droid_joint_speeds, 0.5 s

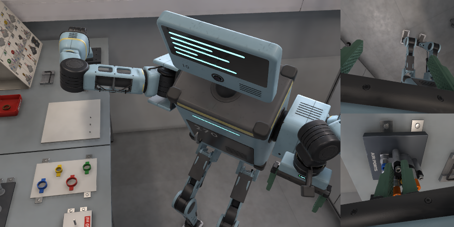R joints 134 42 81 101 87 77 -18, 45 -745 85, -8 -19 -98, 81 -58 5, 14. L joints 30 128 29 129 -43 85 -133, 318 292 244, 0 0 -100, 0 -100 0, 110. Torso joints 368. Base. Camera 909 260 951, -65 -38 -66, -53 85 3

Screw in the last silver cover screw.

[0.04, 0.00, -0.01, 0.01, -0.02, -0.03, -1.48, 0.87, 0.00, 0.00, 0.00, 0.00, 0.00, 0.00, 0.00, 0.00, 0.000, 0.000, 0.000, 0.000]
